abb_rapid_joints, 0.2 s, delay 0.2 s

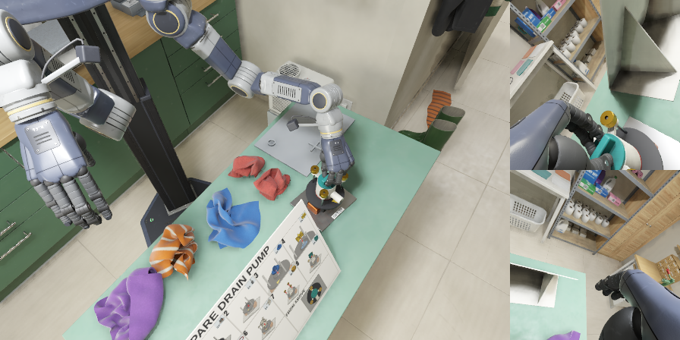R joints -38 82 23 82 -44 -116 -9, 544 -59 527, 0 0 -100, 100 0 0, 96, tips 15 -12 123, 21 106 124, 4 106 125, -13 107 122, -28 104 102. L joints 63 38 -39 72 46 -72 -38, 526 455 151, 1 0 -100, -98 19 -1, 10, tips 22 -32 124, 26 -61 127, 6 -52 123, -10 -43 56, -22 -42 51. Torso joints 763. Base. Camera 929 82 966, -54 20 -82, 44 90 -7
T_ROB_R: MoveAbsJ [-38.1,82.4,23.0,81.8,-44.2,-116.0,-9.1], vmax, fine, tool0;
T_ROB_R: g_MoveTo 96.0;
T_ROB_R: Set_thumb [14.9,-12.0,123.1];
T_ROB_R: Set_index [21.1,105.6,124.2];
T_ROB_R: Set_middle [3.9,106.3,125.3];
T_ROB_R: Set_ring [-12.5,106.7,121.6];
T_ROB_R: Set_little [-28.2,104.4,102.2];
T_ROB_L: MoveAbsJ [63.0,38.3,-38.9,71.8,45.5,-71.8,-37.7], vmax, fine, tool0;
T_ROB_L: g_MoveTo 9.7;
T_ROB_L: Set_thumb [22.2,-32.0,124.0];
T_ROB_L: Set_index [25.6,-61.1,126.8];
T_ROB_L: Set_middle [6.1,-52.2,123.0];
T_ROB_L: Set_ring [-10.5,-42.9,55.7];
T_ROB_L: Set_little [-22.1,-42.2,50.8];
Set_torso [762.7];
Set_base [0.0,0.0,0.0];

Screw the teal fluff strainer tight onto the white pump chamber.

T_ROB_R: MoveAbsJ [-38.2,82.4,22.9,81.6,-44.2,-115.9,-9.0], vmax, fine, tool0;
T_ROB_L: MoveAbsJ [62.8,37.4,-38.6,75.0,41.5,-72.3,-30.7], vmax, fine, tool0;
T_ROB_L: g_MoveTo 46.5;
T_ROB_L: Set_thumb [17.4,-15.7,123.9];
T_ROB_L: Set_index [24.6,-80.9,124.7];
T_ROB_L: Set_middle [6.1,-77.5,124.4];
T_ROB_L: Set_ring [-10.4,-41.3,61.4];
T_ROB_L: Set_little [-21.2,-39.7,55.8];
